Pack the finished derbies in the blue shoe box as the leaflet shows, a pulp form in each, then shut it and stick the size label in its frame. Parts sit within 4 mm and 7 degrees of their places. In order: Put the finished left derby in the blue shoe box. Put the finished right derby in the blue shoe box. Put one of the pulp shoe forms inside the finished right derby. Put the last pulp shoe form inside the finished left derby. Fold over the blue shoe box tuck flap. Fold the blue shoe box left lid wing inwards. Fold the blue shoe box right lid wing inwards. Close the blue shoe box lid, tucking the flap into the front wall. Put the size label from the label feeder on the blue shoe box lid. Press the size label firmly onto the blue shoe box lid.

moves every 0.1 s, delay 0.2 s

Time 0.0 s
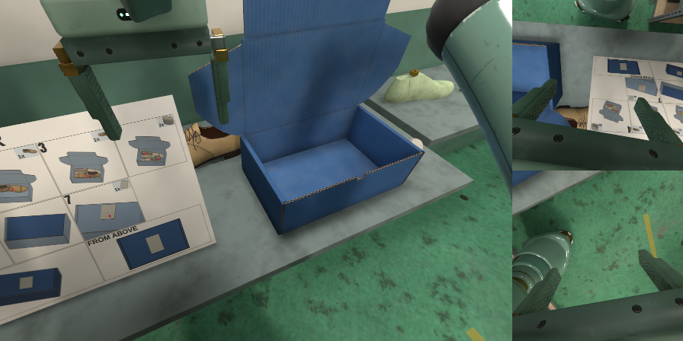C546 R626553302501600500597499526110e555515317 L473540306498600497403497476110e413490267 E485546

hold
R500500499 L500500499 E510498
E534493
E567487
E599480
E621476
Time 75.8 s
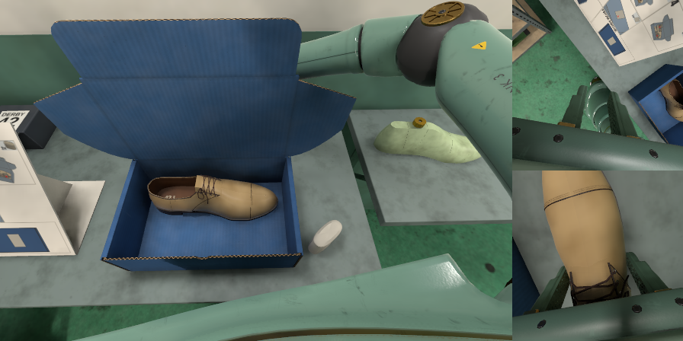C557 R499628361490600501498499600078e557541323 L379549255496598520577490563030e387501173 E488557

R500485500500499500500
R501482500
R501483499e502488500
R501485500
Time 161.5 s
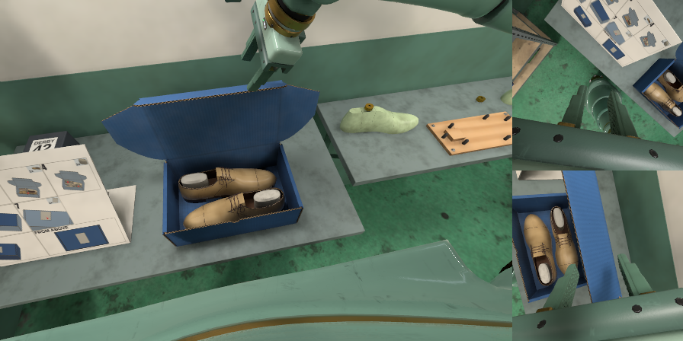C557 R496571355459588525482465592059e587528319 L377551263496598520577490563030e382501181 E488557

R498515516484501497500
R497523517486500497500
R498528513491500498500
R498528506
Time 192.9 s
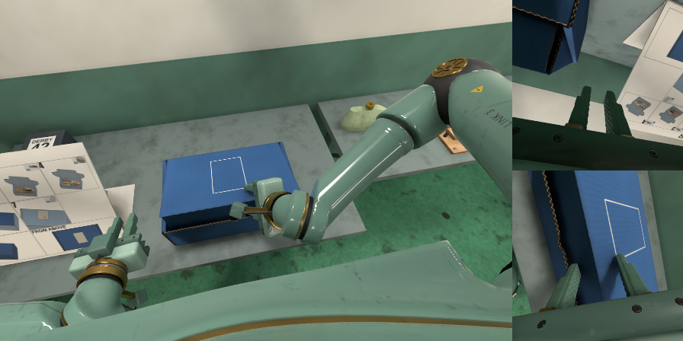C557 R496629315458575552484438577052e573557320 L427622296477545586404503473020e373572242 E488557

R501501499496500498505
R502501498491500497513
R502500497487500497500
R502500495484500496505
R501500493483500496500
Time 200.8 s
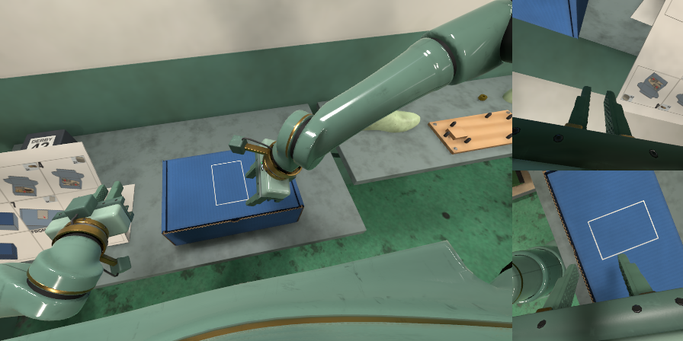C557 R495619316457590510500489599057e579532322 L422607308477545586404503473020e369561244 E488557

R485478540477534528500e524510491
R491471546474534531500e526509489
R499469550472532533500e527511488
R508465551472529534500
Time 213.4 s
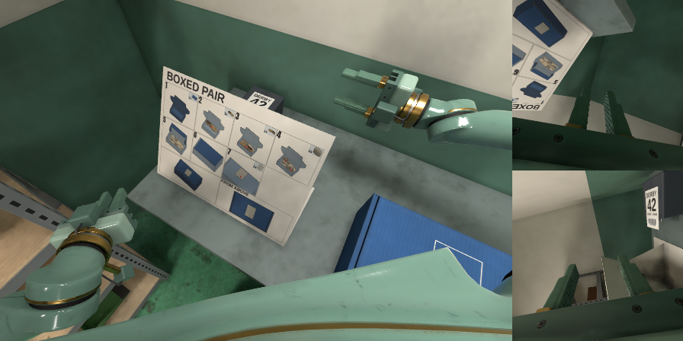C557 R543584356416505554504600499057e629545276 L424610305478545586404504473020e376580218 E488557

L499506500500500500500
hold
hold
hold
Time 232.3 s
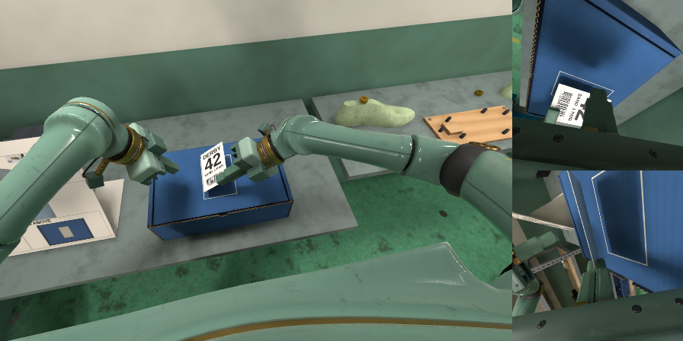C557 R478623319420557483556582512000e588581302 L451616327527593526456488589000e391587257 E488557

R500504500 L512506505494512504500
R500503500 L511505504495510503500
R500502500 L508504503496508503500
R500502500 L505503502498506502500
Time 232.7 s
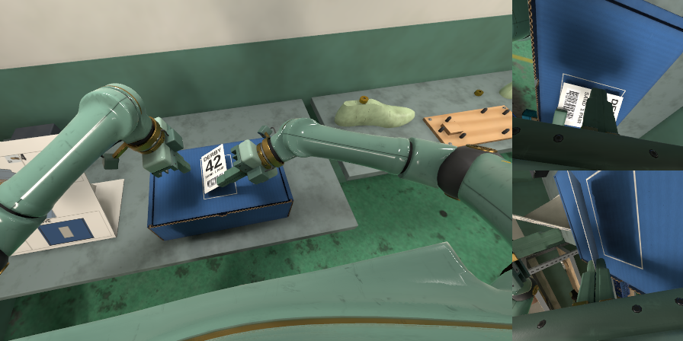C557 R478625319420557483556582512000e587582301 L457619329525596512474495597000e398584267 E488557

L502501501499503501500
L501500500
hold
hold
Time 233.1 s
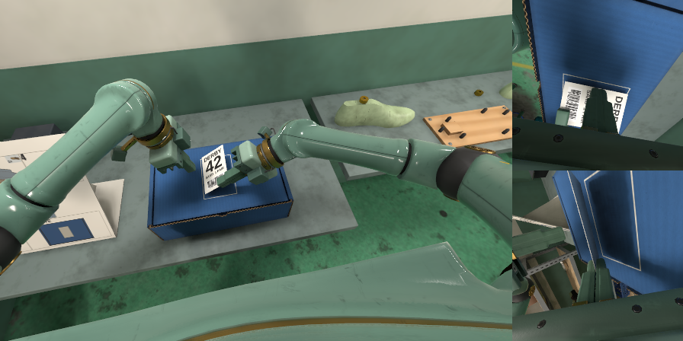C557 R478626319420557483556582512000e587583301 L459620330523597507482497598000e401583271 E488557

R500501499
R500503499
R499504499
R499503499
R500503499
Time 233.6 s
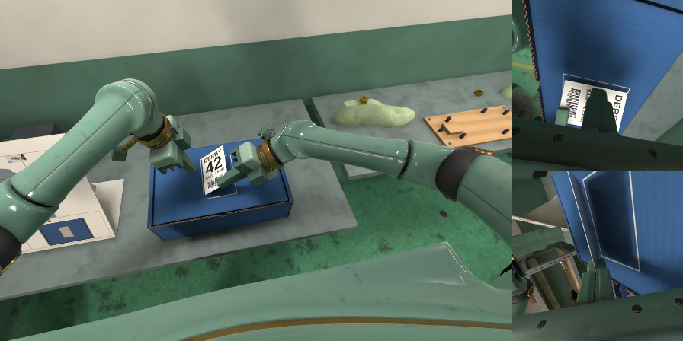C557 R478626319420557483556582512000e587583301 L459620330523597507482497598000e401583271 E488557

R500503499
R500502499
R500501499
R500501499
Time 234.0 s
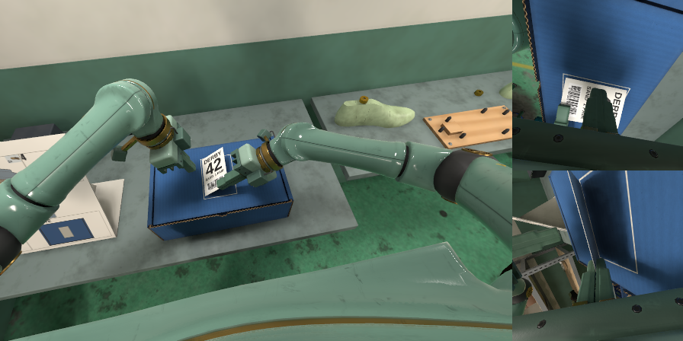C557 R477628319420557483556582512000e586584300 L459620330523597507481497598000e401583271 E488557

hold
hold
hold
R500499500500500500514
R500499500500500500508
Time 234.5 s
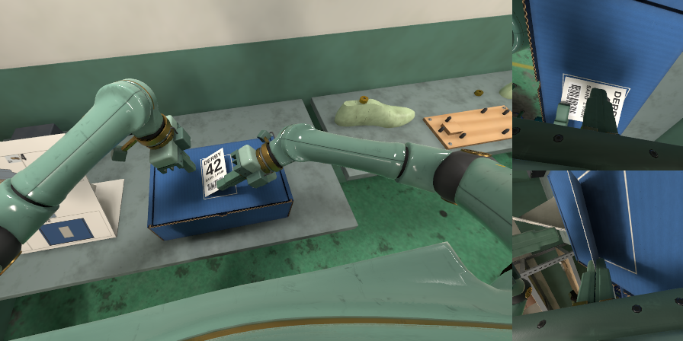C557 R477628319420557483556582512000e586584300 L459620330523597507481497598000e401583271 E488557

hold
hold
R500500500500500500507
hold
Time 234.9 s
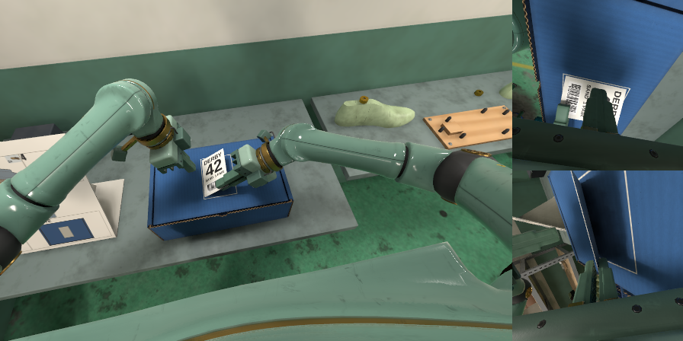C557 R477628319420557483556582512006e586584300 L459620330523597507481497598000e401583271 E488557

hold
hold
R500500499500500500507
hold
hold
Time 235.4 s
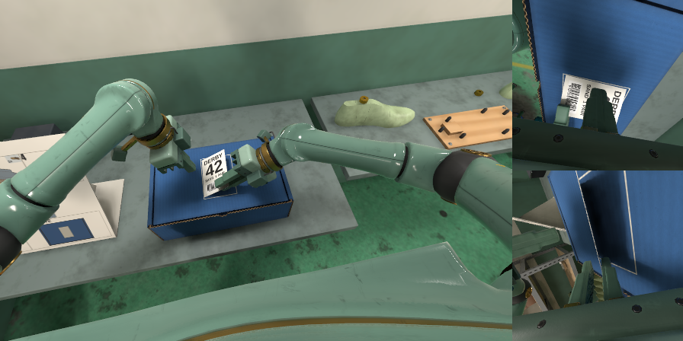C557 R477628319420557483556582512013e586584300 L459620330523597507481497598000e401583271 E488557

R501499500
R501499500500500500507
R501499500
R502500500501500500505
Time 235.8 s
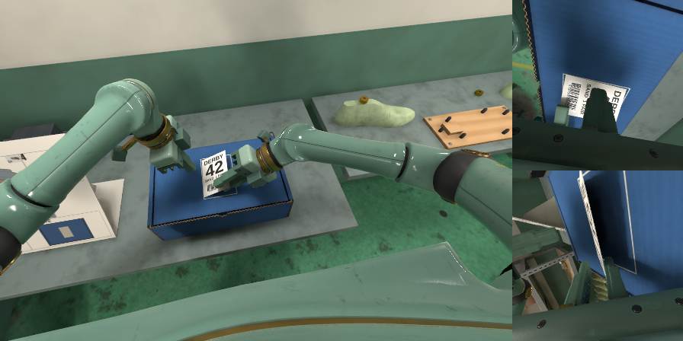C557 R477628319420557483556582512027e586584300 L459620330523597507481497598000e401583271 E488557

R503500500
R504499500
R504499500
hold
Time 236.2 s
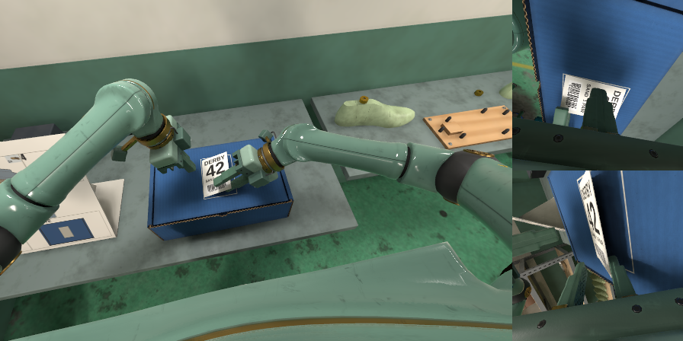C557 R478628319420557484556582512032e587584300 L459620330523597507481497598000e401583271 E488557

R501500500
hold
hold
hold
R501499500
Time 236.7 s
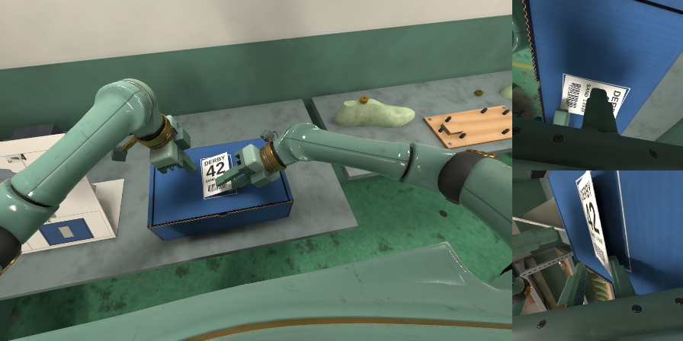C557 R479628319420557484556582513032e588584300 L459620330523597507481497598000e401583271 E488557

R502499500
R504499500
R505500501
R505500501
R505500501
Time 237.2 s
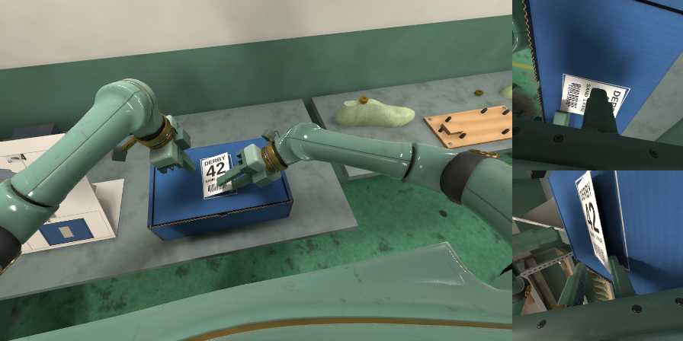C557 R480628319420557484556582513032e589583300 L459620330523597507481497598000e401583271 E488557

R504500500
hold
R501500499
hold
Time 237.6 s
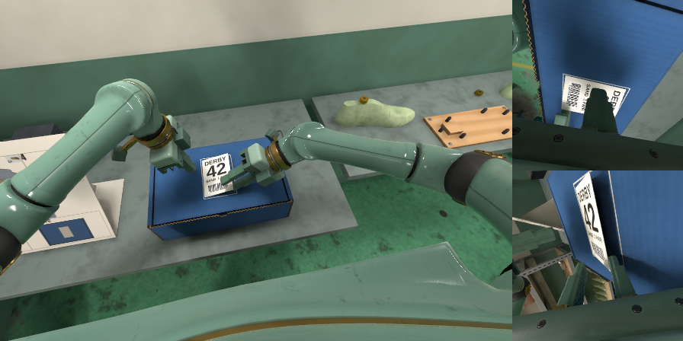C557 R482628320420557484556582513032e590583299 L459620330523597507481497598000e401583271 E488557

hold
R500499500
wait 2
R502500500
R503500500
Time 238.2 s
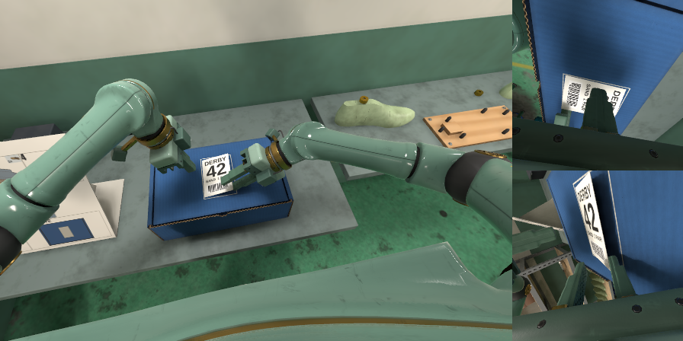C557 R482628320420557484556582513032e590583299 L459620330523597507481497598000e401583271 E488557

R504500500
R504500500
R504500500
R505500501
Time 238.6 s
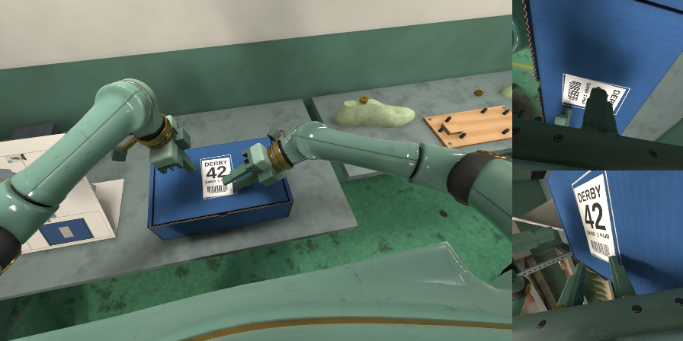C557 R484628320420557484556582512032e591583299 L459620330523597507481497598000e401583271 E488557

R506499501
R507498501
R509497501
R512495502
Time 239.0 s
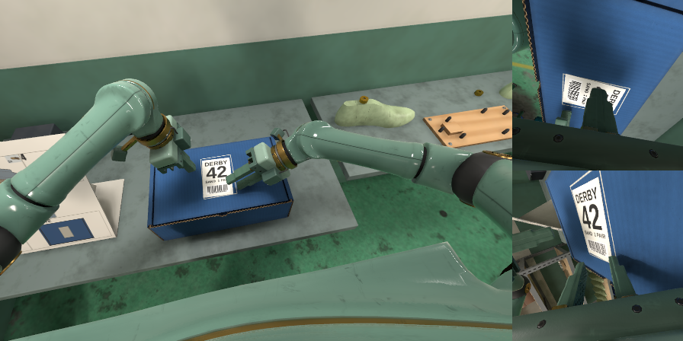C557 R486628320420557484556582513032e593582298 L459620330523597507481497598000e401583271 E488557

R516492503
R519488503
R522485504
R522483504
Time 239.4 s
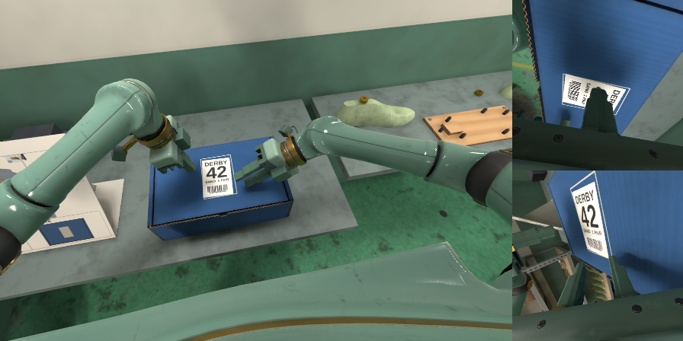C557 R492626321420557484556582513032e597580297 L459620330523597507481497598000e401583271 E488557

R520484504
R517486503
R513489502
R507493501
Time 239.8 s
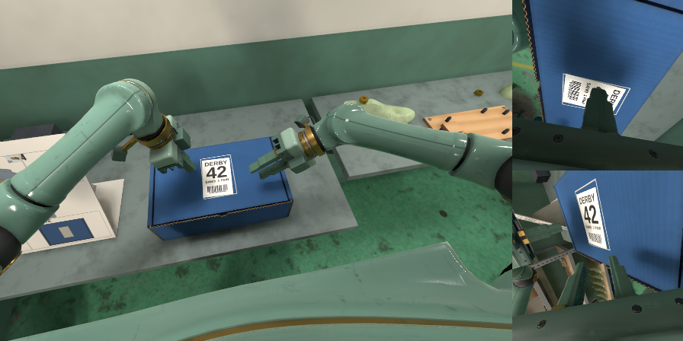C557 R500619323420557484556582512032e604575295 L459620330523597507481497598000e401583271 E488557

R503497501
hold
hold
hold
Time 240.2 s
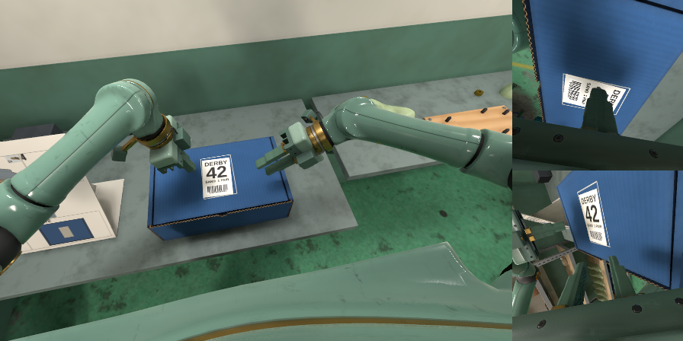C557 R503617324420557484556582513032e607573294 L459620330523597507481497598000e401583271 E488557

L500501497499500502500
L500504494499500505500
L501506492499500508500
L501507490498500509500
L501508489498499510500
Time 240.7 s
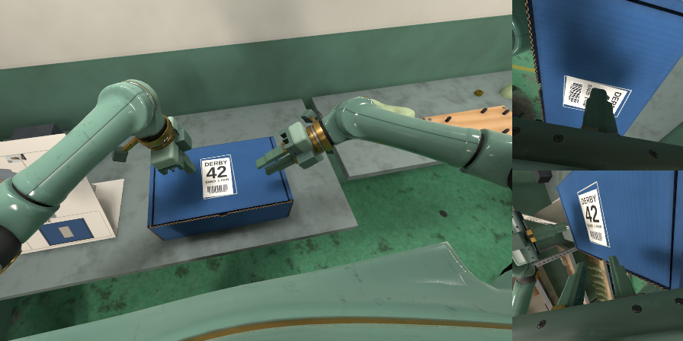C557 R503617324420557484556582513032e607573294 L459621329521598507482497598000e401583271 E488557

L501508489498500510500e507500505
L501508489498500510500
L501508488497500510500
L501509490497500510500
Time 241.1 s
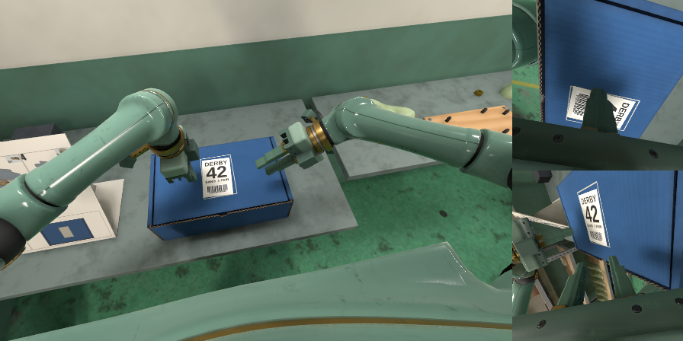C557 R503617324420557484556582513032e607573294 L459624325506600504481497598000e403582273 E488557

L501510492498500508500
L502510494499500505500
R500499499 L501510495
L501508497
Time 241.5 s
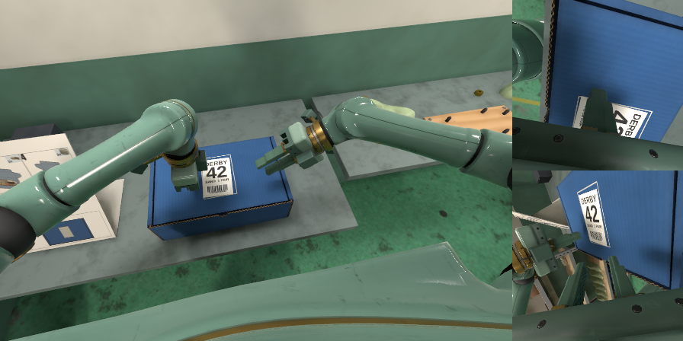C557 R503617324420557484556582513032e606573294 L460628321493600501482498598000e406582276 E488557

L501506498
L501503499
hold
hold
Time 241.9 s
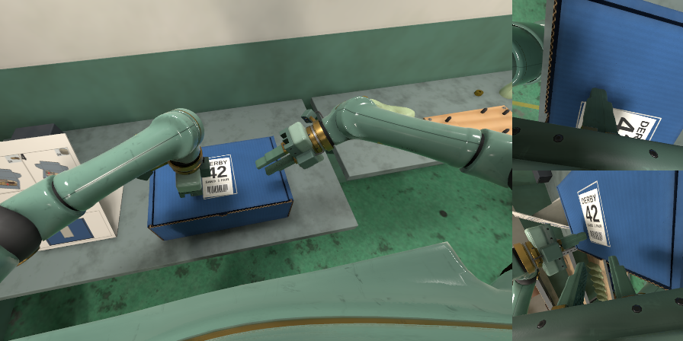C557 R503616324420557484556582513032e607573294 L460632319490600500482498598000e408583275 E488557

L500500500
L501501500
L502501500
L503501500
L503501500
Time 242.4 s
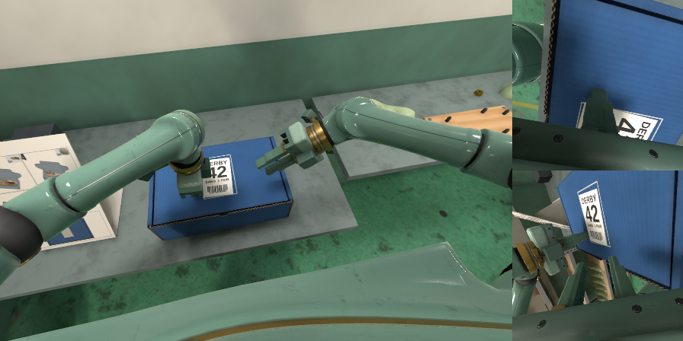C557 R503616324420557484556582513032e607573294 L461633320490600500482498598000e408584275 E488557

L503501500
L504501500
L505501500
L505501500
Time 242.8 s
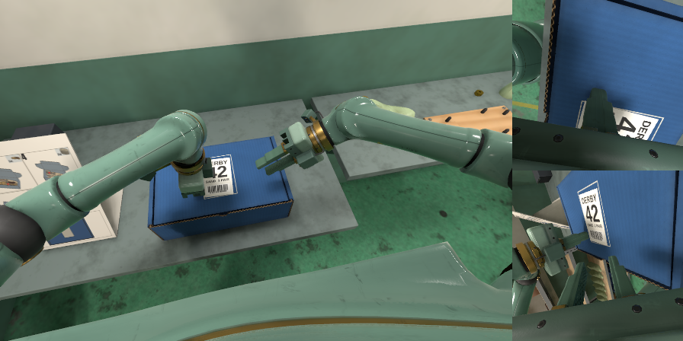C557 R503616324420557484556582513032e607573295 L461633320490600500482498598000e409584276 E488557

L504501500
hold
hold
hold
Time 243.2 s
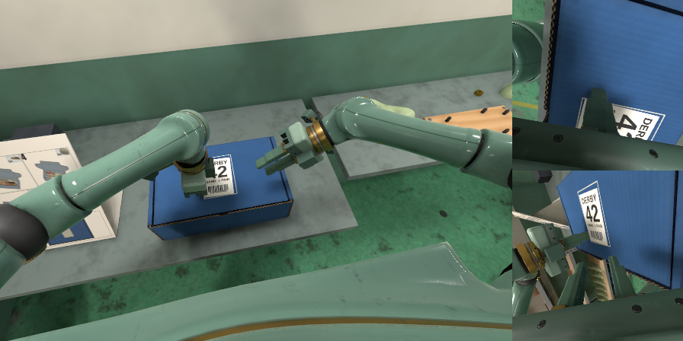C557 R503616324420557484556582513032e607573295 L463633320490600501482498598000e410584276 E488557

L502501500
hold
L502501501
L503501501
L503501501
hold
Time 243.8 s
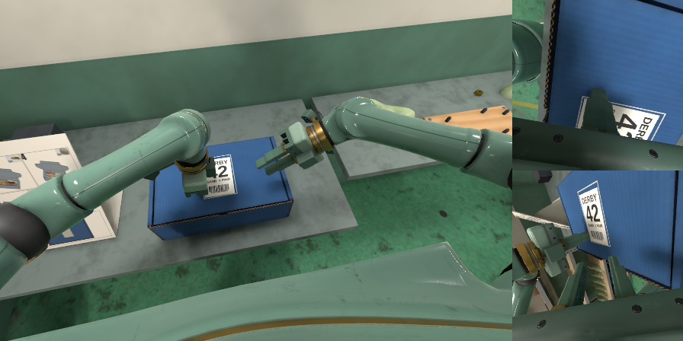C557 R503616324420557484556582513032e607573295 L463633320490600500482498598000e410584276 E488557

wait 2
L501500500
L500498500
L500496501500500499500
L501494504501500498500
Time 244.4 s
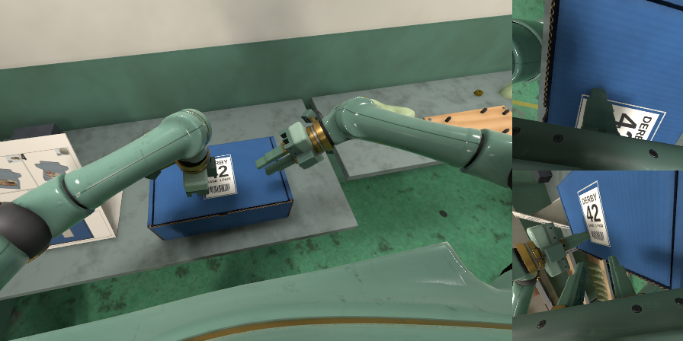C557 R503616324420557484556582513032e607573295 L464633320490600500482498598000e410584277 E488557

L507494509501500498500
L513494514501500498500
L518497517501500497500
L519500518501500496500e521503506
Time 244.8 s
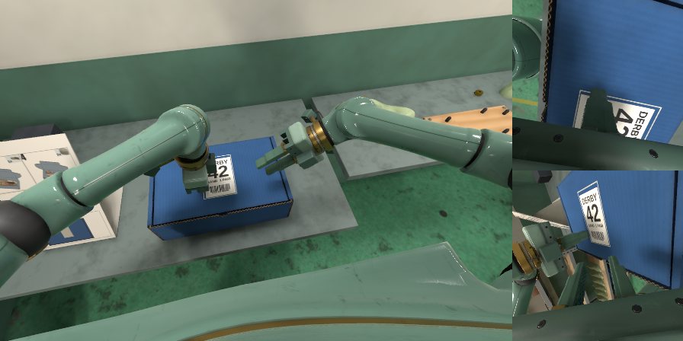C557 R503616324420557484556582513032e607573295 L465631322492600501482498598000e411583278 E488557

L516502516501500497500
L513504512501500498500
L507504507
L503504504
